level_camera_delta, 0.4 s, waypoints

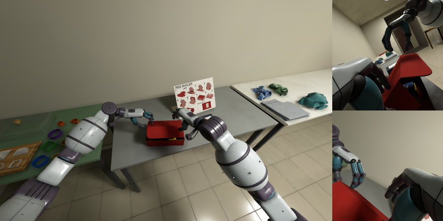R 72 509 453, -28 90 34, -33 -42 85, 55, tips 21 20 154, 30 96 154, 6 96 154. L -134 585 508, 46 89 3, -85 45 -26, 47, tips 21 -24 153, 30 -91 154, 6 -92 155. Base. Head 0 42. Camera 1517, 0 67 74, 100 0 0

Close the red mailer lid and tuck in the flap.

R468501493494512489501t500500500 L500501500500500500499t500500500i500501500m500499500 B500500500
